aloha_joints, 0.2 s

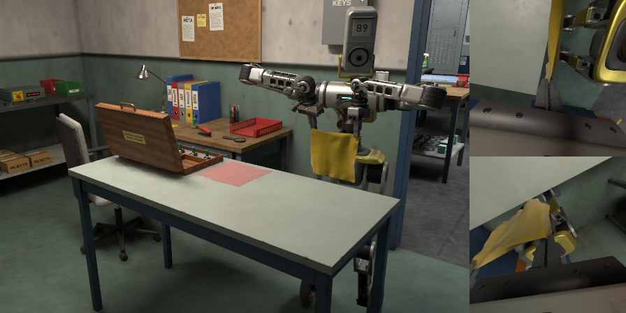R joints 119 51 -101 142 129 -78 107, 197 -132 240, -30 11 -95, -37 -93 1, 2. L joints 101 26 -80 137 108 -94 12, 230 66 236, 0 1 -100, -98 18 0, 2. Torso joints 464. Base. Camera 1953 413 680, -84 -45 -30, -47 88 -1
[1.759, 0.459, -1.388, 2.390, 1.885, -1.637, 0.205, 0.02, 2.083, 0.892, -1.767, 2.472, 2.247, -1.363, 1.862, 0.02, 0.464, 0.000, 0.000, 0.000]

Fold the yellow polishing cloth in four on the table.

[1.716, 0.461, -1.439, 2.418, 1.809, -1.612, 0.218, 0.00, 2.030, 0.888, -1.808, 2.488, 2.169, -1.324, 1.864, 0.01, 0.464, 0.000, 0.000, 0.000]
